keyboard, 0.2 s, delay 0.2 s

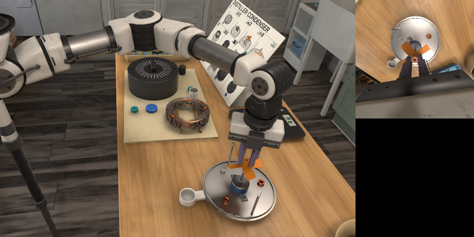R 192 508 476, -1 100 0, 97 1 -22, 16. Base. Camera 632, 3 63 77, 100 -5 0

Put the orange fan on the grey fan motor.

> f1 x16
